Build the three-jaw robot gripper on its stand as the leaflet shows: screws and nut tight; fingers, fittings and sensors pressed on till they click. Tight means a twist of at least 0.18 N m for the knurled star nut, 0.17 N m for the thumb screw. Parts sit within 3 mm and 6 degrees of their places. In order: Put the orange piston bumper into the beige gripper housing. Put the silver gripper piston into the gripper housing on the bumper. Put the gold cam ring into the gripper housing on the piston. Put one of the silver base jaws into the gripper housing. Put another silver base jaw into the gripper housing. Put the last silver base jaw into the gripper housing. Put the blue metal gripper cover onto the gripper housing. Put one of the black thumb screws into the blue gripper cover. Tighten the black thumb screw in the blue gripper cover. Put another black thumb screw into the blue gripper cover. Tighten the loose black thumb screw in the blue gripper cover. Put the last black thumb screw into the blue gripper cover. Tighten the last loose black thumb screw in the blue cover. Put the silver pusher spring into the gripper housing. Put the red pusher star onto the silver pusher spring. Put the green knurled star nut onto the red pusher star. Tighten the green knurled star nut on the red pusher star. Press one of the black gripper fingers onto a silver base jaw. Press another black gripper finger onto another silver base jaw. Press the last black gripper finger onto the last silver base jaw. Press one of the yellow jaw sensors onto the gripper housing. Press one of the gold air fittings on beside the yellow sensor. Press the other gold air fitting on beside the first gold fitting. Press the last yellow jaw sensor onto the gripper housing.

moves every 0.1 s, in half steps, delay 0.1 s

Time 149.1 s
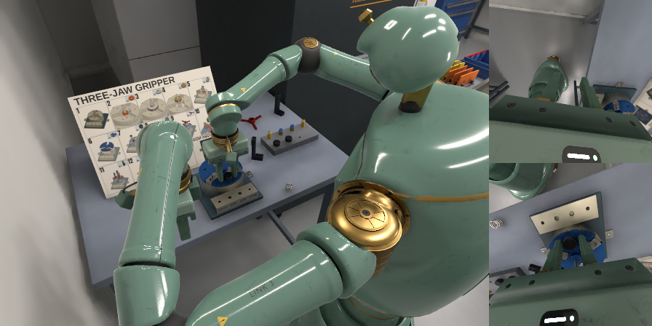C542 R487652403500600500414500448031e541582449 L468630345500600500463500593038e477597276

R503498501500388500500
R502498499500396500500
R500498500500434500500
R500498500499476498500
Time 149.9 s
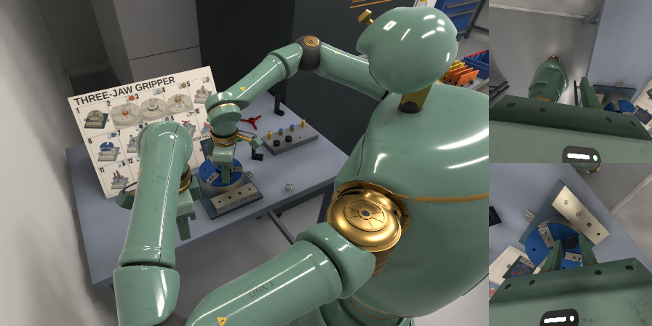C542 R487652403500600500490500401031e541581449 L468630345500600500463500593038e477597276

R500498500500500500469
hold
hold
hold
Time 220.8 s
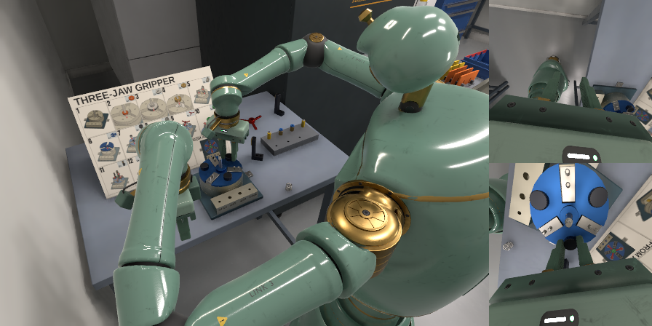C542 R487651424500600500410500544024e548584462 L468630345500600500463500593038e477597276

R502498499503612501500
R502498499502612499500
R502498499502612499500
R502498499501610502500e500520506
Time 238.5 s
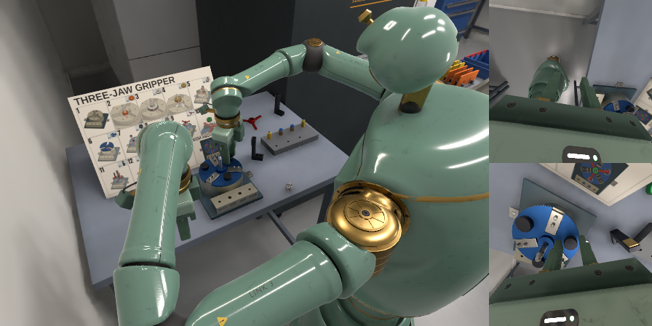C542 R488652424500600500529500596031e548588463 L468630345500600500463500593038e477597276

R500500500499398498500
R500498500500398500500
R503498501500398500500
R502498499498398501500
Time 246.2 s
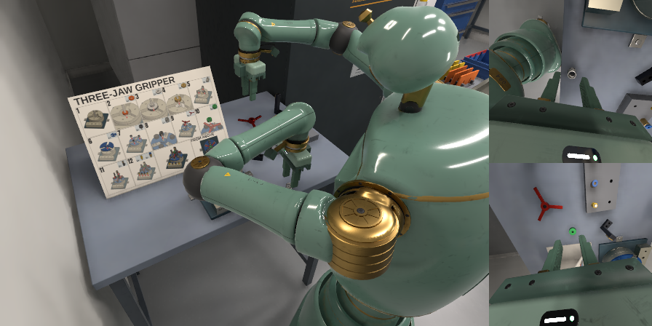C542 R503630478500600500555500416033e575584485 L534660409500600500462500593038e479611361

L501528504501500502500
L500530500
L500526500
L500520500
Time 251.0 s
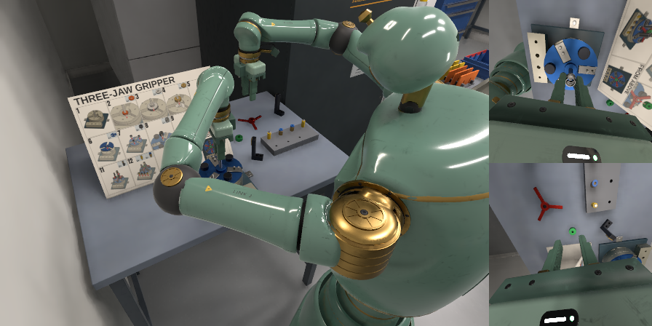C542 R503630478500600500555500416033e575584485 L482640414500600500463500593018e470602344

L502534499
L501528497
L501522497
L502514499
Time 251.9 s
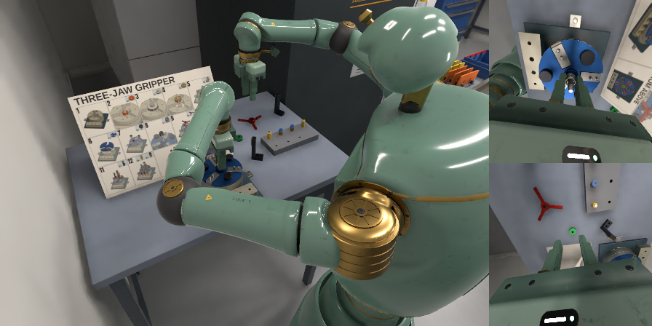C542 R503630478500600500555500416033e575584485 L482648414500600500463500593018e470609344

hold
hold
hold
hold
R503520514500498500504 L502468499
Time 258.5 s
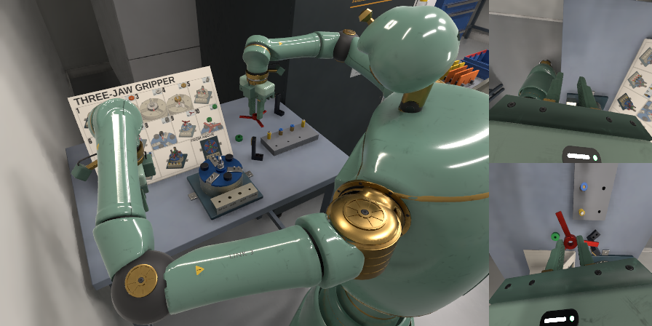C542 R508641464500600500569500427025e577590487 L443630362500600500463500593028e468599297

R471460398500492500500
R465462400498494501500
R459468400498494501500
R453470402500492500500
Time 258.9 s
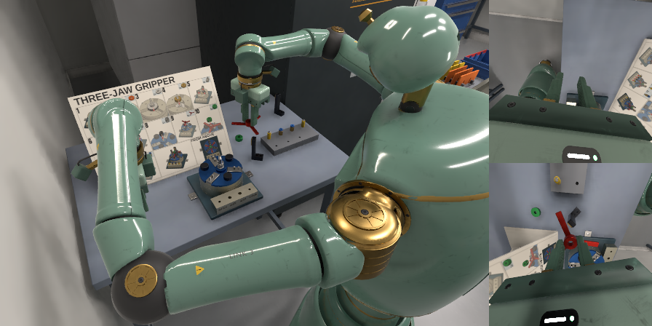C542 R502633443500600500572500431025e564585479 L443630362500600500463500593028e468599297

R443478405500492500500
R438488409499494503500
R437510423499494503500
R441530440501494502500
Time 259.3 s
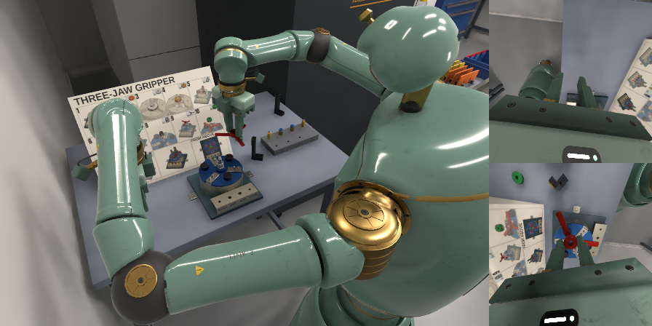C542 R490628422501600500576499435025e549582463 L443630362500600500463500593028e468599297

R462544465
R482544485
R496528499499500503500
hold
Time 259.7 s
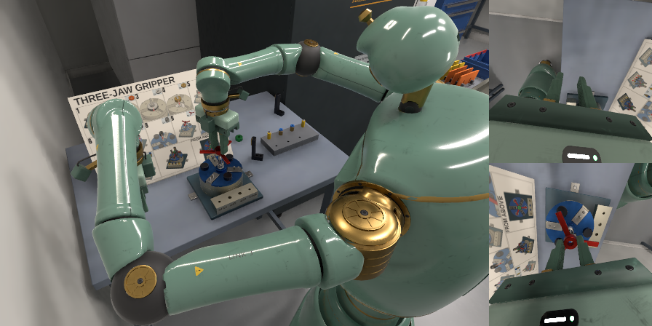C542 R482636413501600501578500437025e542586452 L442631362500600500463500593028e468599297

hold
hold
R501500502
R501504502
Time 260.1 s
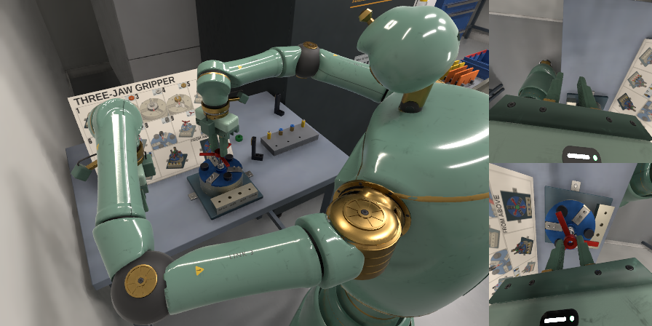C542 R481637413500600500578500437025e542587453 L443630362500600500463500593028e468599297

R501506502
R503508501
R502512499
R502516499
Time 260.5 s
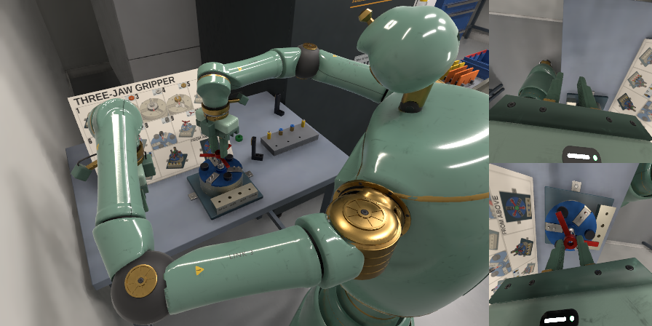C542 R482639414500600500578500437025e542588453 L443630362500600500463500593028e468599297

R500520500
R500522500
R502518499
R502512499
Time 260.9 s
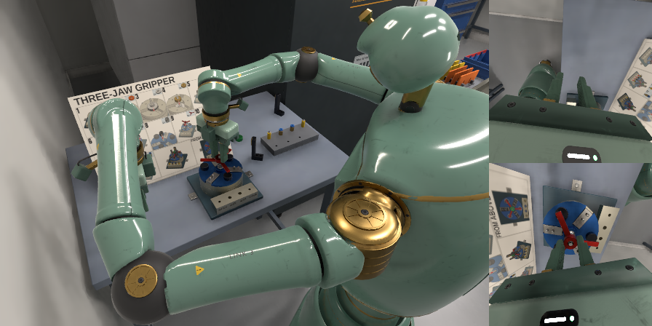C542 R481644414500600500578500437025e542591453 L443630362500600500463500593028e468599297

R500506500
hold
hold
hold
R500502500500498500514
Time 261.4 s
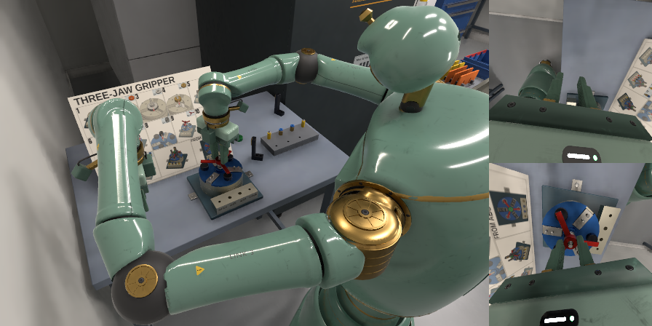C542 R482644414500600500578500437025e542592453 L443630362500600500463500593028e468599297

hold
hold
hold
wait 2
R510468503500488500500
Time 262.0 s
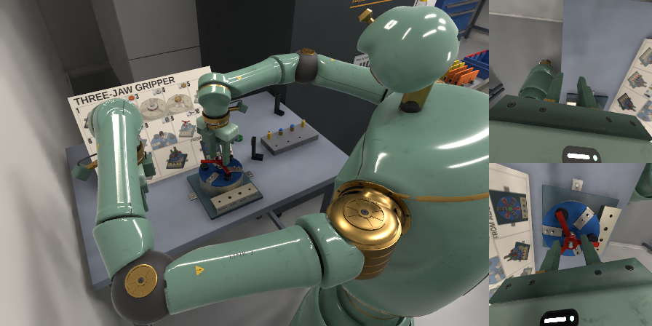C542 R481645414500600500578500438039e542592453 L443630362500600500463500593028e468599297

R518440509500470500500
R534442524500440500500
R549464538500416500500
R551484550500404500500
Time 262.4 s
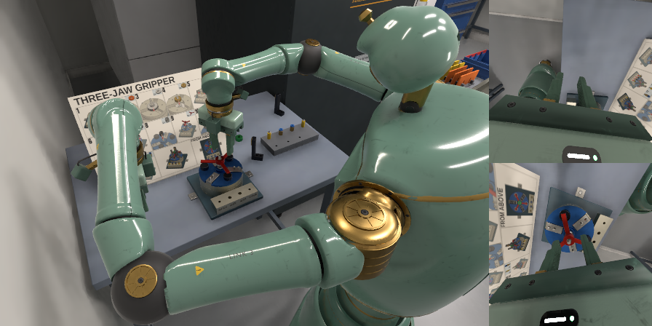C542 R485636416500600500590500457039e545585457 L443630362500600500463500593028e468599297

R549496555499402498500
R542506559501402497500
R537514563501402497500
R531518563499402498500
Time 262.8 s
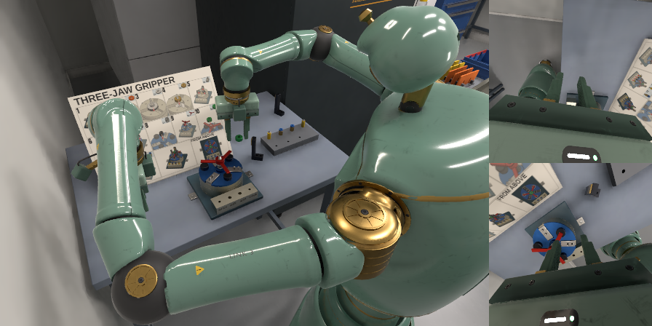C542 R495634428500600500596500527039e555581469 L443630362500600500463500593028e468599297

R525520565499402498500
R519522565500402500500
R512524566500402500500
R506524566500402500500
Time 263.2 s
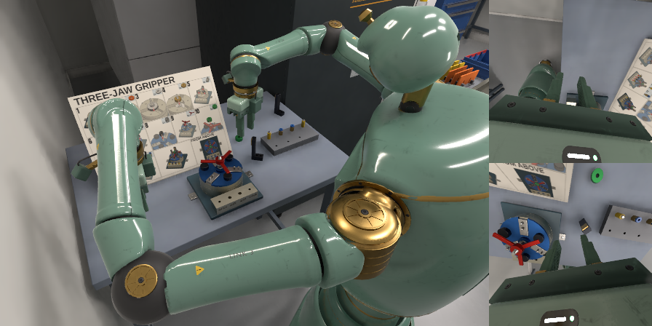C542 R500639442500600500554500584039e564580477 L443630362500600500463500593028e468599297

R502526567500402500500
R495528565500402500500
R491530565500400500500
R486532562500400500500
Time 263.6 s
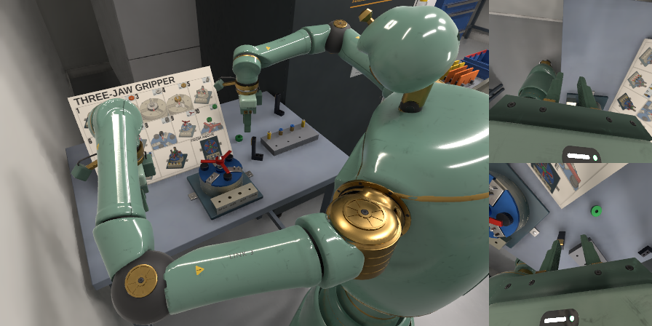C542 R501645456500600500484500599039e568582481 L443630362500600500463500593028e468599297

R480534558500402500500
R476544553500408500500
R475552545501418502500
R484552527501444502500
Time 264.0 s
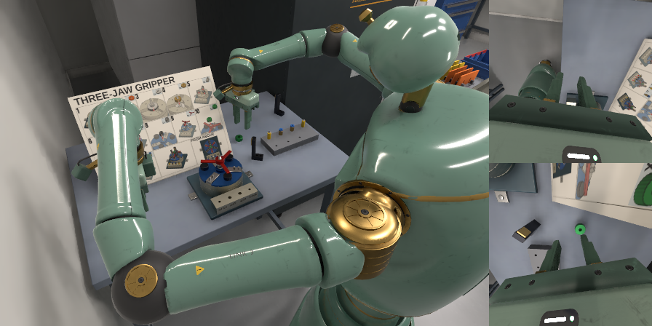C542 R497653469501600500423501564039e567585481 L443630362500600500463500593028e468599297

R493544511501472502500
R499526503501490502500 L502498499
hold
hold
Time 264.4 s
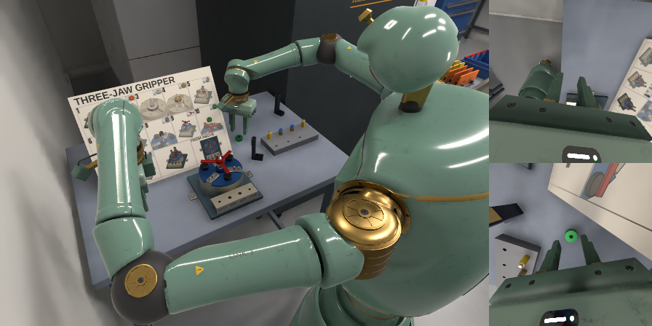C542 R494663472500600500409500541039e565590480 L443630362500600500463500593028e468599297

hold
R499508498
R497520499
R500526500
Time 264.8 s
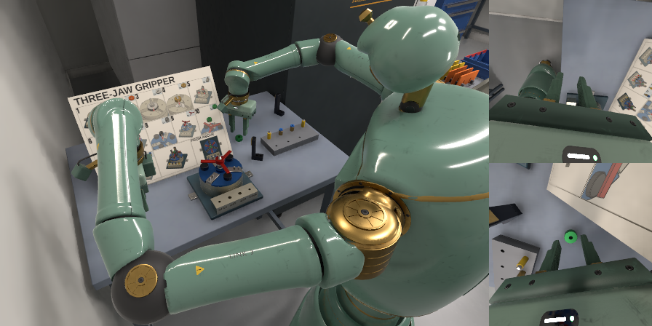C542 R494664472500600500409500541039e565591480 L443630362500600500463500593028e468599297

R500526500
R502522499
R501516497
R502508499
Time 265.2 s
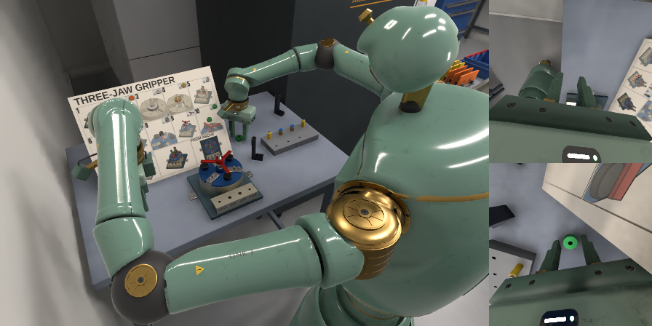C542 R494669472500600500409500541039e564594480 L443630362500600500463500593028e468599297

R500502500
hold
hold
R502498499500500500461
hold
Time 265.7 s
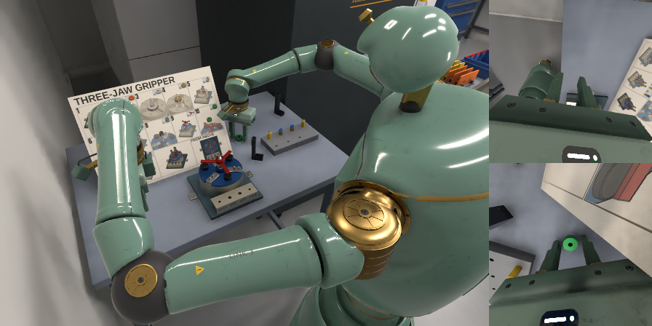C542 R494670472500600500409500541039e564595480 L443630362500600500463500593028e468599297

R500498500
hold
hold
R502490499
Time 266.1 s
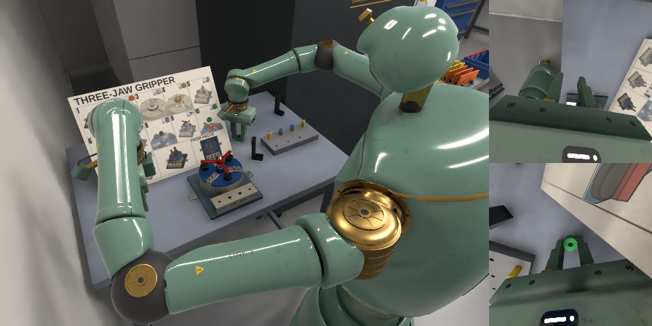C542 R494670473500600500409500541025e564595480 L443630362500600500463500593028e468599297

R502480499
R502470499
R501466497
R500460500
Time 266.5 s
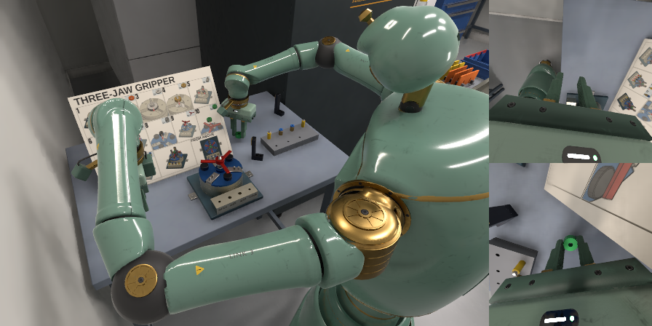C542 R494666472500600500409500541025e564593480 L443630362500600500463500593028e468599297

R500462500
R502476499
hold
hold
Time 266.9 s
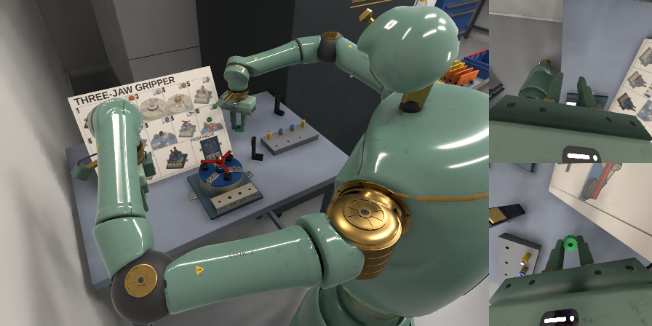C542 R494659472500600500409500541025e565589480 L443630362500600500463500593028e468599297

hold
R502468499
R502436499
R502404499
R500392494
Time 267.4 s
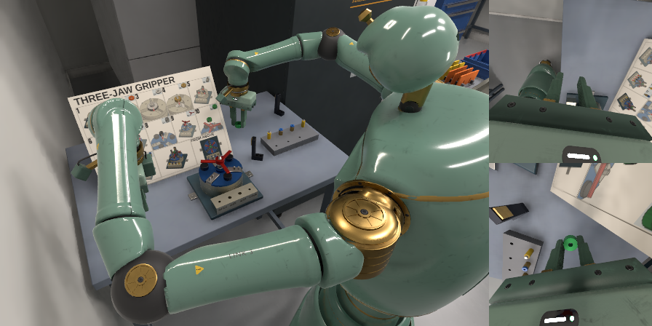C542 R494653472499600500409500541025e566585480 L443630362500600500463500593028e468599297

R494394466
R488410436501498497500
R483436409501496497500
R478460395500488500500
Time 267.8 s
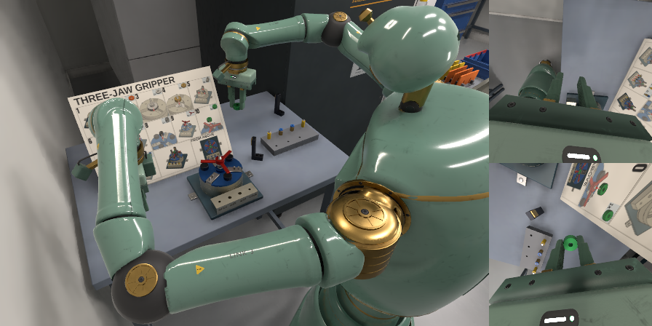C542 R493632466500600500409500541025e565573475 L443630362500600500463500593028e468599297

R479478399500456500500
R483486410500426500500
R486490418498412501500
R485494422498410501500
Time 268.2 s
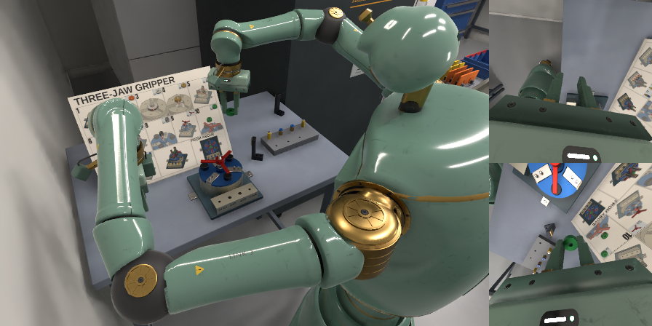C542 R488626445500600501401500511025e557569466 L443630362500600500463500593028e468599298

R484498423499408498500
R484502423499410498500
R486508424498410501500
R487518428498410501500
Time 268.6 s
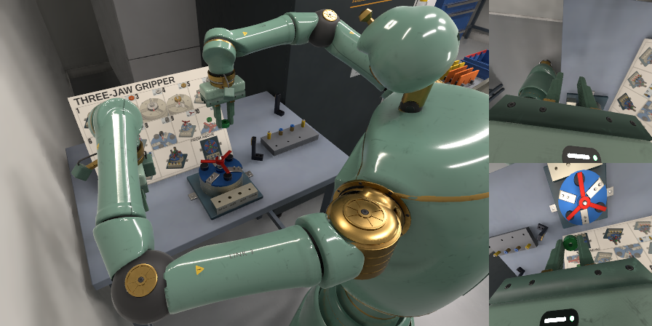C542 R485625428501600501415501447025e551568457 L443630362500600500463500593028e468599298

R490534440500412500500
R490548453500420500500
R495550474498446501500
R500542489498474501500
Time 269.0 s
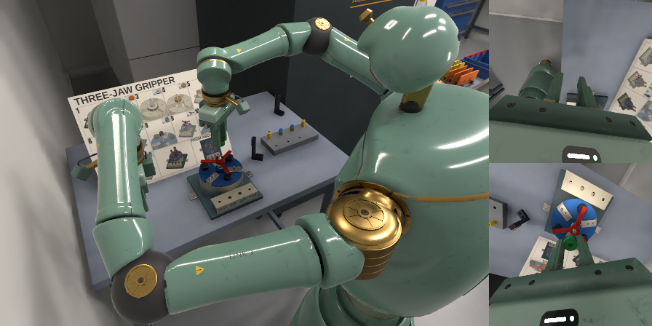C542 R482632415501600501464501407025e545571450 L443630362500600500463500593028e468599297

R502522499
R502506499
hold
hold
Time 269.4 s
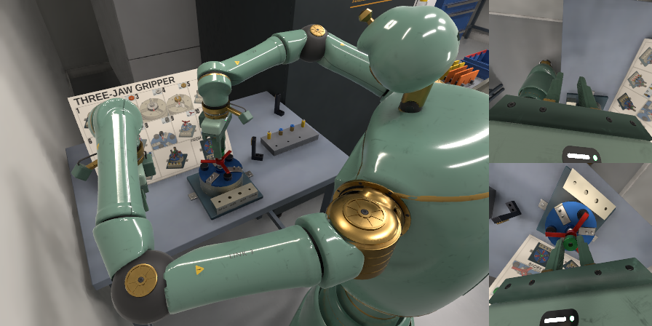C542 R482638414500600500475500403025e544575450 L443630362500600500463500593028e468599297

R501500502
R499504503
R498506501
R499508498
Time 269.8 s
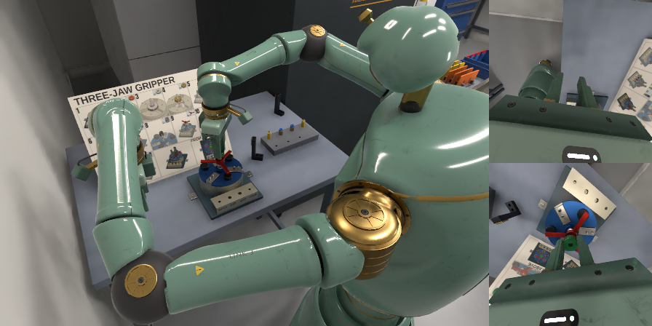C542 R481639414500600500475500403025e544575450 L443630362500600500463500593028e468599297

R502508499
R502508499
R500508500
hold
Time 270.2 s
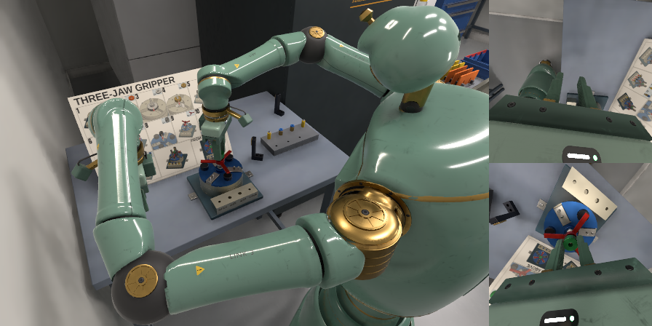C542 R482641414500600500475500403025e544576450 L443630362500600500463500593028e468599297

hold
R501500502501546502500
R501500502503592501500
R501500502502610499500
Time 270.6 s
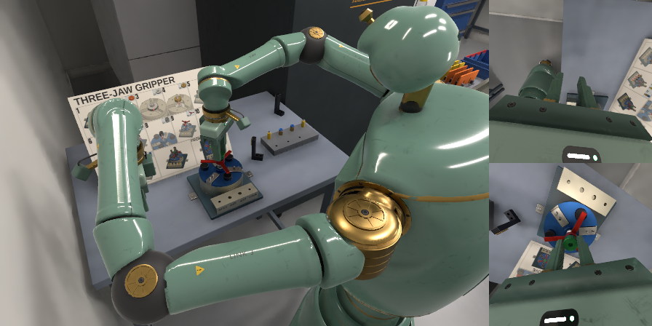C542 R482641414500600500454500411025e544576450 L443630362500600500463500593028e468599297

R500500500501614502500e497510503
R501500502501614502500
R501500502500614500500
R501500502502614499500
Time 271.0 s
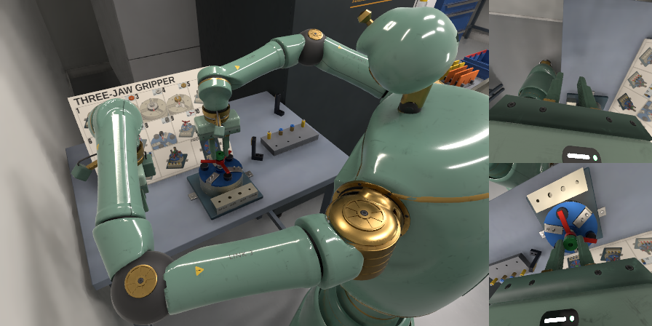C542 R482641413500600500403500474025e543578451 L442630362500600500463500593028e468599297

R501500502503612501500
R501500502503612501500
R501500502500614500500
R501500502501614502500e500512506
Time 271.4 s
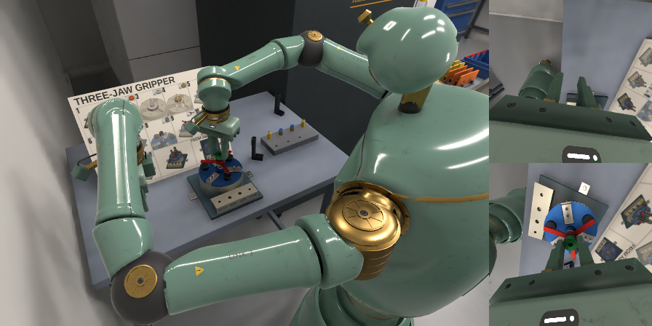C542 R481641414500600500416500554025e543579451 L443630362500600500463500593028e468599297

R501500502503612501500
R501500502502612499500
R503500501502612499500
R503498501503612501500
